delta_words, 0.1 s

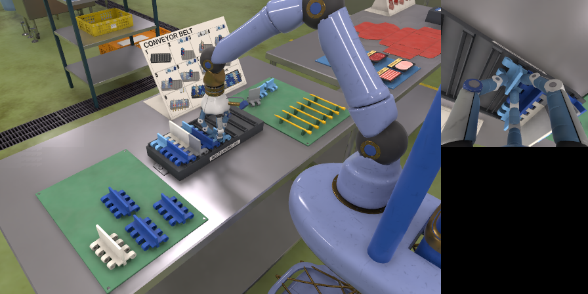R -13 658 906, 3 100 1, -71 3 -71, 27, tips 0 -21 146, 18 11 146, -19 11 146. Base. Camera 725, 0 62 78, 100 0 0

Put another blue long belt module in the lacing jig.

R up 14t500499500i500500500m500500500 B500500500
